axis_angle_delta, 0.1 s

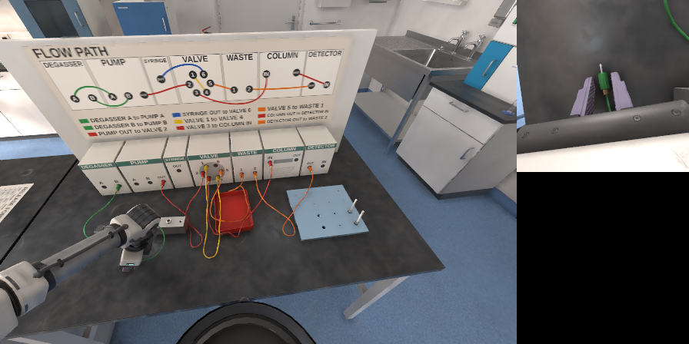R 571 348 15, -5 50 -87, 100 9 0, 26. Base. Head -8 44. Camera 251 -11 659, 71 -10 -69, -14 -99 0

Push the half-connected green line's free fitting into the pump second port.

position: 0.0 0.0 0.0; rotation: -0.75 0.63 -0.18 0.1; gripper: 0.0
